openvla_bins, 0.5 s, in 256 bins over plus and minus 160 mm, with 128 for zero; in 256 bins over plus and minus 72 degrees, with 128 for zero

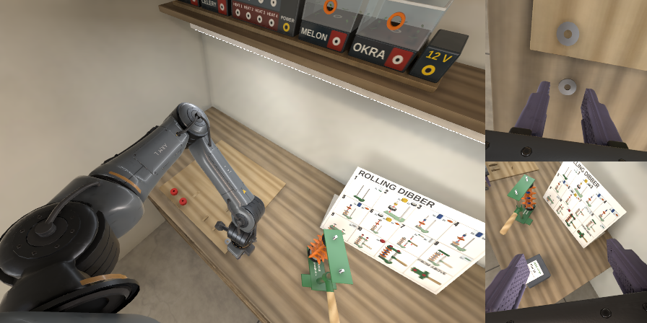R 535 342 100, -9 -15 98, 85 -52 0, 94. L -3 333 761, 0 61 80, 66 -60 45, 40. Base. Camera 840, 0 -61 -79

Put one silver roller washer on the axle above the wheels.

128 128 128 128 128 128 255 128 131 135 128 128 128 108 128 128 128
